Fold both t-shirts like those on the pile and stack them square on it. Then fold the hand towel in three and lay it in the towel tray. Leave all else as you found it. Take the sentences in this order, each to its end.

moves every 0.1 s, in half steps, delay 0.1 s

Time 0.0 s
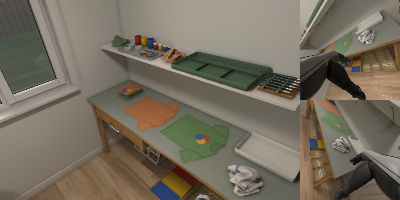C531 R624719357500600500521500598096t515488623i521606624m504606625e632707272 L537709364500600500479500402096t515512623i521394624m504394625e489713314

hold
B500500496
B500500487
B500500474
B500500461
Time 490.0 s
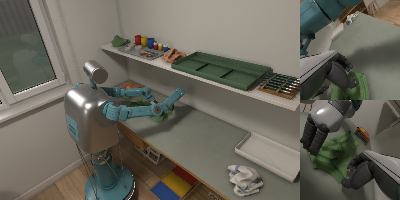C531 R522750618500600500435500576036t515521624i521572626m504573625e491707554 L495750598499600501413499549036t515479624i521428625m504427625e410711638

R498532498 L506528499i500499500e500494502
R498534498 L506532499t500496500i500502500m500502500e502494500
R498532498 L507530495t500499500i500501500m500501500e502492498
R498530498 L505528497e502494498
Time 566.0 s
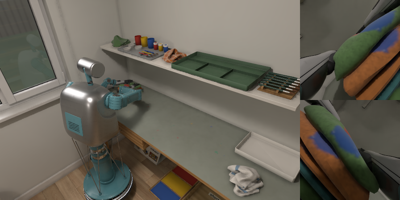C531 R436757714523591536549458576030t555604574i527645594m504654602e454708618 L411756741537591519420542458030t557396574i527356597m504347602e333740667

Ri500500501m501500501
Rt499500500 Lt499500500i500499498
Rt498500500 Lt498500500i500499498
Rm500500499
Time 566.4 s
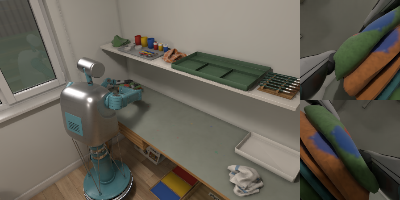C531 R436757714523591536549458576030t554604574i527644596m505654602e454708618 L411756741537591519420542458029t556396574i527357598m504347602e333740667

Rt498501500m500501498 Lt499500500i500498498
Rt496501501m500499500 Li500497496
Rm500499501
Rt499500500
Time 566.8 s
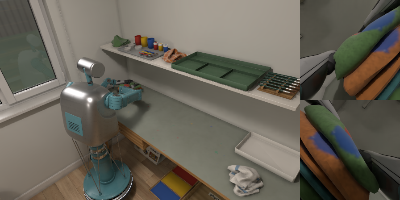C531 R436757714523591536549458576029t551605574i527644596m505654601e454708618 L411756741537591519420542458029t555396574i526357598m504347602e333740667

Rt499500500 Lt501500500i500498498
hold
Rt498500501 Li500498497
hold
Li500501501
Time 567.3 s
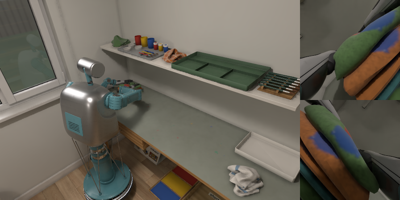C531 R436757714523591536549458576029t551605574i527644596m505653602e454708618 L411756741537591519420542458030t555396574i527355596m504347602e333740667

hold
hold
R502506500 L500508500
R502512500t499500500 L500512500
R500514500 L502514500
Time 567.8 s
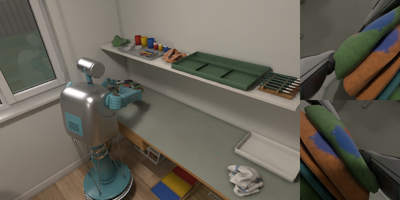C531 R436758714523591536549458576029t550605574i527644596m505654602e454708618 L411756741537591520420542458030t555396574i526356597m504347602e333740667

R500514500t499501500 L502514502
R500512500 L500512500
Ri500499501 L500510500
R502510500t501499501 Lt500501501
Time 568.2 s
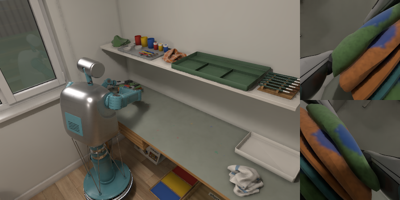C531 R436759714523590536549457576028t550606574i527644596m505654601e453709618 L411758741537591520420542458029t555396574i526356597m504347602e333740667

L500510502
Rt502498501 L500510500
R500510500m499499501 L500510500
R500512500t500499501 L500512500i501501500
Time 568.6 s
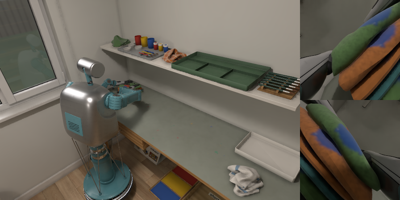C531 R436759714523590536549457576028t551605574i527644597m505654601e453709618 L411758741537591520420542458030t555396574i526356597m504347602e333740667

Rt498500501i501499500
R500510500m500499502 Lt499501502
L500512500t498500502
Ri500499501 Lt497500502
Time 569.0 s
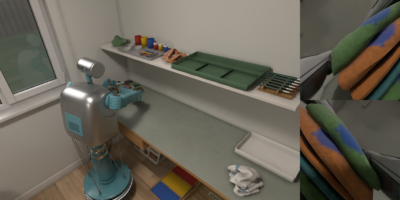C531 R436759714522590537549457576028t549606574i527643596m504654601e453709618 L411758741538591519420542457029t554396574i527357597m504347602e333740667

Rt499500502 L500512500t496500501i500500501
R502512500
Rt500499502 L500514502i499500501
hold
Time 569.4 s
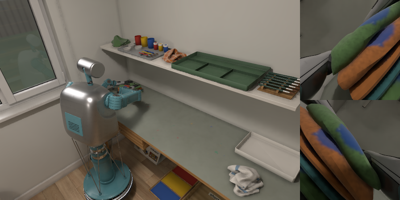C531 R436759714523590537549457576027t550606574i527643596m504654602e453709618 L411758740538591520420542458029t552395574i527357597m504347602e333740666

hold
Rt502498501 Lt499500502
Rm500498501
Rt501499501i500500502
hold
L500514502
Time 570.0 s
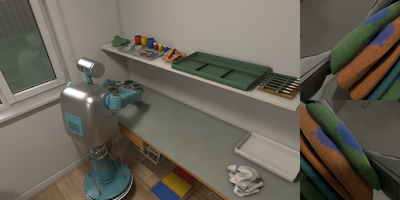C531 R436759714523590537549457576028t551605574i527644596m504653602e453710618 L411759740538590519420543458029t552395574i526356597m504347602e333740666

Li500501500
Rt499500502
Ri499500500
Rt500499502m500500501
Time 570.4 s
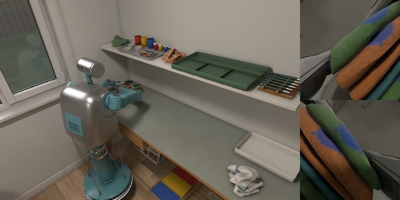C531 R436759714522590537549457576028t551605574i527644597m504653602e453710618 L411759740538590520420543458028t552395574i526357597m504347602e333740666

Li501499500
Rt501498501
Rt502498501i501500500
hold
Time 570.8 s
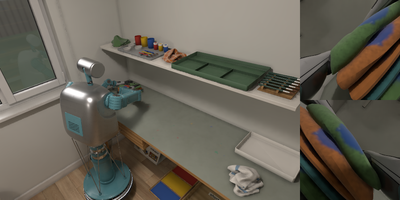C531 R436759714523590537549457576028t550605574i526644596m504654602e453710618 L411759740538590520420543458029t552395574i527356596m504347602e333740666

Rt500499501
R500506500t498500501i500498501 L500508502i500501500
R498498500m500498502 L498498502
R500486500e505506497 L498484502i500501500
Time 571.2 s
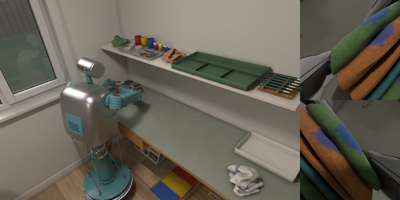C531 R436759714522590536549457576028t549605574i527643597m504654602e453709618 L411758740538591520420542458028t552395574i527357597m504347602e333740666

R500472500m500499501e507504495 L500470502
R502460500i500501500 L502458502
R502450500m500501499 L502450502i500499500
R502446498498500500500t503500500 L500448500t500500499
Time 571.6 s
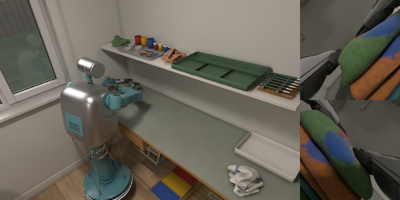C531 R436754714523591536549458576028t549605575i527643597m504652603e455709617 L411753741537591519420542458029t551396576i527357597m504347602e333739668

R498442498t504500499m500501499 L499446496500498502500t504500499
R499438494496500501500t505499499 L498442491499498504500
R498436487495500503500t504499499e518462503 L498440487497496504500t504501499
R499430485495500503500 L499436485497496504500
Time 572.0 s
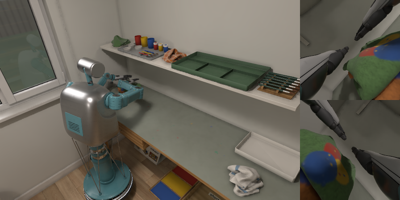C531 R436741713522591534549459577029t553605574i527644597m504653602e457704618 L411741740535591520419541457029t554396575i527356597m504347602e333736671

R498428481496500501500 L500434482497496504500t501500500
R498434481496500501500e516454501 L499438484497496504500
R497446485496500501500 L499450485499498504500
R498462491 L500466492
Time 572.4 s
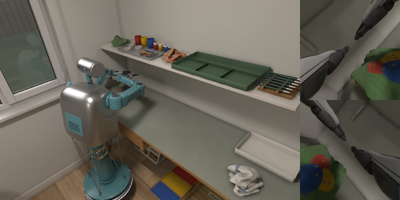C531 R435725709521593531549462578029t555604574i527644597m504653602e461695618 L410726736532593519420538453030t556396574i527356597m504347602e335732674

R499484496
L500498500498500500500
hold
hold
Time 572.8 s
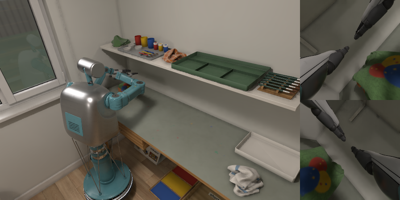C531 R435722708520593531550463579029t555604574i527644597m504653602e462692618 L410723735532593519420537453030t556396574i527356597m504347602e336730676

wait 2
B500499500
B499496499
R500500500 B497491499
B496487498
B495483497
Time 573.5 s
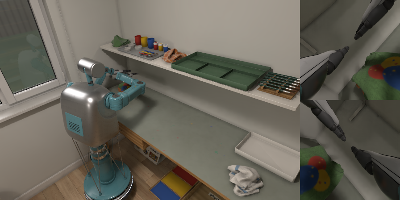C531 R437722706521593530550463579029t555604574i527644597m504653602e463692617 L412723734532593519420537453030t556396574i527356597m504347602e337730674

B494478497
B493473497
B491470496
B490466495
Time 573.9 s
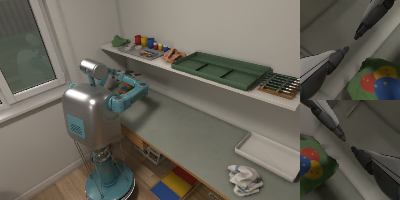C531 R444722698521593530550463578029t555604574i527644597m504653602e470692608 L420723726532593518419537454030t556396574i527356597m504347602e345730667

B489462494
B488458494
B487455493
B486452493
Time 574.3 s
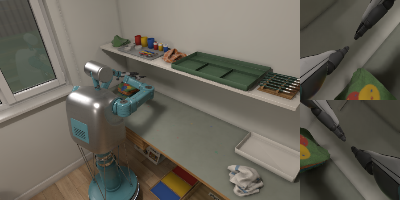C531 R458722684521593530552463577029t555604574i527644597m504653602e482692593 L434723712532593518418537455030t556396574i527356597m504347602e358730654

B485449493
B484446492
B483443491
B482440491
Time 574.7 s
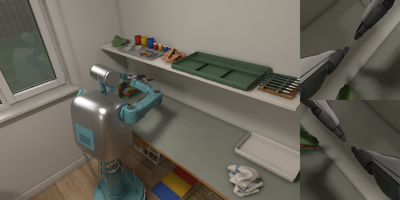C531 R476722663522593529554463576029t555604574i527644597m504653602e498692573 L453723692533593517417537457030t556396574i527356597m504347602e375730637

B482438491
B482436491
B481434491
B480433491
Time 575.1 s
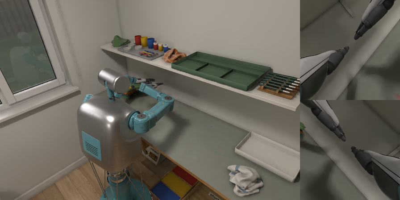C531 R497722638523593529556463574029t555604574i527644597m504653602e517692547 L475723668533593516416537460030t556396574i527356597m504347602e396730614

B480432490
B480431490
B479430490
B479429490
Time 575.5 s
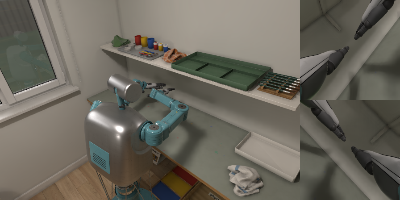C531 R520722610524593528558463573029t555604574i527644597m504653602e537692518 L498723640534593515415537462030t556396574i527356597m504347602e418730589

B479429489
B479430489
B480431490
B480431491
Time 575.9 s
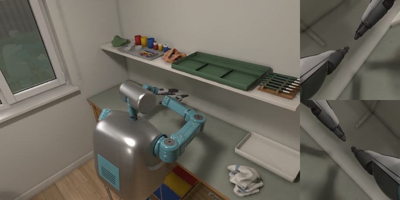C531 R543722580525593527560463571029t555604574i527644597m504653602e557692487 L522723610534593514414537465030t556396574i527356597m504347602e440730562

B480432490
B480433490
B481435490
B482437491
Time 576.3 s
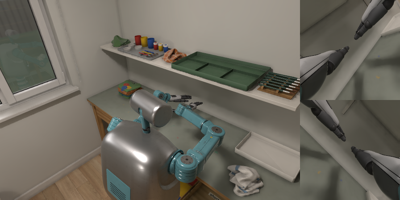C531 R564722550525593527562463569029t555604574i527644597m504653602e575692457 L544723581534593513413537468030t556396574i527356597m504347602e460730536

B482439491
B483441492
B484444492
B484447492
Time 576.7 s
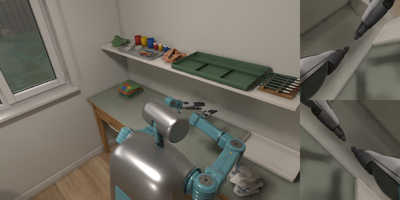C531 R582722522526593526564463567029t555604574i527644597m504653602e591692430 L563723554535593512412537470030t556396574i527356597m504347602e478730511

B485450493
B486453493
B487456494
B489459494
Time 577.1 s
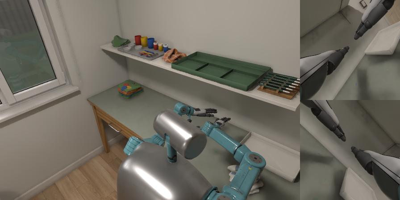C531 R596722499527593525566463566029t555604574i527644597m504653602e603692406 L578723532535593511411537472030t556396574i527356597m504347602e492730491

B490463495
B491468495
B491472496
B493476496
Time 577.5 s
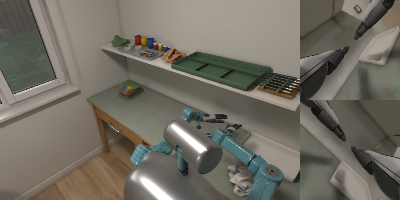C531 R607722482527593525567463565029t555604574i527644597m504653602e611692389 L589723515535593511411537474030t556396574i527356597m504347602e502730475

B494480497
B496484498
B497488499
B498493499
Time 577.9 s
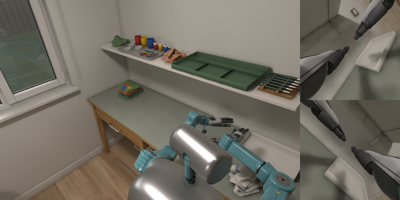C531 R612722474527593525567463564029t555604574i527644597m504653602e616692380 L594723507535593510411537474030t556396574i527356597m504347602e508730467

hold
hold
hold
hold
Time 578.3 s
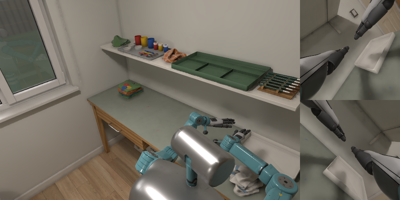C531 R613722471527593525568463564029t555604574i527644597m504653602e617692378 L596723504535593510411537475030t556396574i527356597m504347602e509730465

hold
Lt503502501i499502502
Lt517516509i498510510m500507506
Lt522543527i496521519m500521517
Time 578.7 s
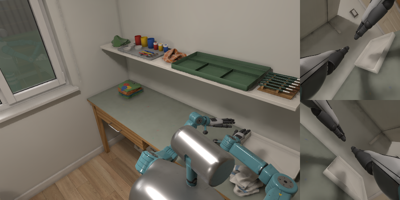C531 R613722471527593524568463564029t555604574i527644597m504653602e617692378 L596723504535593510411537475030t556397575i527357597m504347602e509730465

Lt504571542i496529522m500530519
Lt463587541i496527517m500536515
Lt440575523m500526508
Lt452544506m500514503
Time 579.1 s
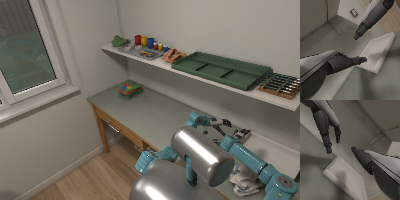C531 R613722471527593525568463564029t555604574i527644597m504653602e617692378 L596723504535593510411537475068t565466618i522386621m504379623e509730465

Lt476521497i500502501
Lt491508498
Rt503498501i499498502
Rt519481512i498490510m500494506
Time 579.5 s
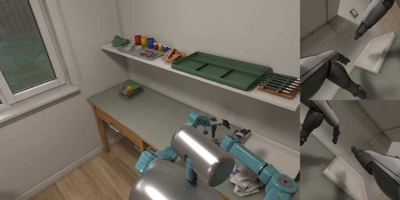C531 R613722471527593525568463564029t555604574i527644597m504653602e617692378 L596723504535593510411537475096t517511623i521395624m504393626e509730465

Rt521452530i496478519m500481515
Rt499425544i496471521m500466520
Rt456412538i496474516m500465515
Rt442431520i498483508m500477508
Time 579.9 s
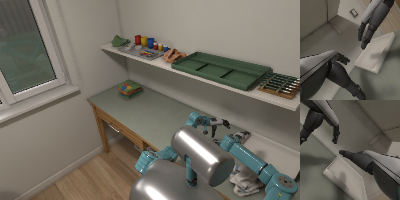C531 R613722471527593524568463564053t575559604i523622616m504633618e617692378 L596723504535593510411537475096t515512623i521394624m504393626e509730465

Rt460462504m500487502
Rt484481497
Rt491492497
hold
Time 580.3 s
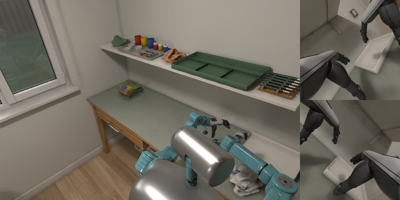C531 R613722471527593525568463564096t522494625i521605624m505608625e617692378 L596723504535593510411537475096t515512623i521394624m504393626e509730465

R501500496t496501500i500499501m500498500 L498500498t500498501m500501500
R504500480498496502500 L496500489500498502500i500501501m500502500
R509500463495494503500t500504501i500496501m500496500 L494500476499498506500t500496501i500503501m500504500
R515500444493490505500t500505502i500494502m500498501 L492500460496498507500t500495501m500501500
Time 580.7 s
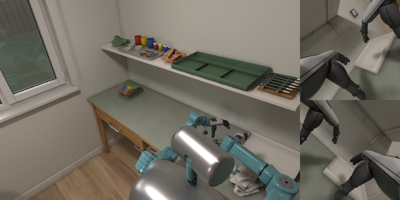C531 R613722470527593524567464565096t515489623i521605624m505606625e618692377 L595723503535593510411536474096t515510624i521395624m504394626e508731465

R517500432493488507500t500512503i500491502m500496501 L487498451496496509500t500485503i500508502m500505500
R519498426490488508500t500504500i500497500m499495500 L486498446496496511500t499497500i500503500
R519498426490488508500t500508502i500495501m500496500e544492433 L488498447496496511500t499498499i500500499m500504500
R520498429490488508500t500497499i500502499m500499500 L486498446496496511500m500504500
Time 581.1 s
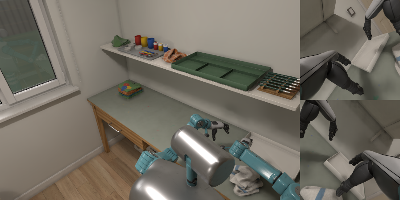C531 R616722456521595521563470572086t515497625i521596627m504601626e628693365 L593723494529595509409530471083t515500626i521405627m504399626e509733463

R522498429491488506500t500502499i500499499m500495500 L484498444496496511500t500498499i500499498m500504500
R522498431490488508500t500501498 L486498444496496511500t500497500i500502498m500504500
R519500432490488508500t500502499i500497500m500495500 L488498445496496511500t500495500i500504498m500504500
R518502430490488508500t500503500i500496500m500495500 L490498445496496511500i500501499m500504500
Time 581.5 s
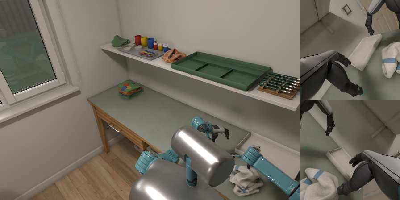C531 R620722441514598517557478579080t516500625i521596626m504596625e635692350 L589723482521598507408522467080t515500624i521406626m505404626e510734461

R516502428491488506500t499504500i500496500m500495500e519490424 L491498443496496511500t500495500i500504500m500505500
R516502428491488506500i500496500m500495500 L488500445496496511500t500495500i500505500m500505500e511496498
R515500432490488508500t500503500i500496500m500495500 L486500446496496509500t500495500m500505500e505492507
R513500442493490507500t500503500i500496500m500495500 L488500457496498509500i500505500m500505500e505492507
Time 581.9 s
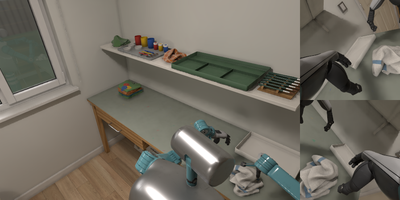C531 R624722426508599512551486585071t515504625i521591626m504590625e639691334 L587722470513599505408514464069t515494624i521411625m505410626e513734460

R508500457495492505500t500503500i500496500 L494498470496498507500i500502500m500501500e504488509
R505502476t500503500i500496500 L497498485t501490500i500507500m500503500
Rt500504500m500498500 L499502496t500499500i500501500
Rt501515499i500491499m500494499 Lt500494500i500504500m500504500
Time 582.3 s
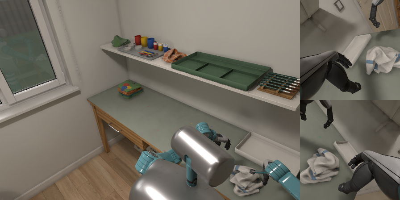C531 R625722416504600508546491588063t515507625i521586626m504585625e640690323 L585722463508600503408509462059t515489624i521416625m505413626e514732461

Rt500502500i500499500m500499500 Lt500504500i500498500m499501500
Rt500497500i500502500m500502500 Lt500502500i501500500m499502500
L503504496500498500500i500499500m500501500
L508510489502492498500t500499500
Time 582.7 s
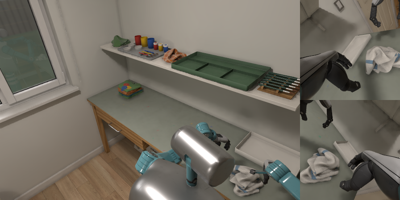C531 R626722416504600508546491588055t515513625i521583625m504583625e640690323 L585723463508600503408508462056t515488624i521417625m504416626e514732461

L514520478502486498500t500499500e502508490
L518528471503480496500t500490499i500507499m500504499e499506494
L520532469503478496500t500498500i500503500m500503500e502508490
L522534470501478496500t500496500i500505500m500505500e506508489
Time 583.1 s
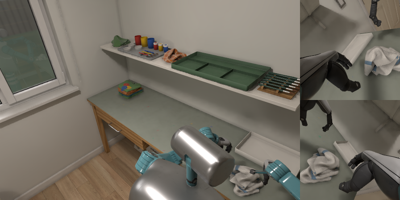C531 R626722416504600508546491588059t515510625i521584625m504584625e640690323 L587726459509599505412510454052t515486624i521419625m504418625e514733460

L524534472501478496500t500497500i500505500m500505500e508504491
L523534476503478496500m500505500e507500497
L520532480503480496500t500497500i500505500m500505500e508496502
L518532481500482498500t500497500i500504500m500505500e507494504
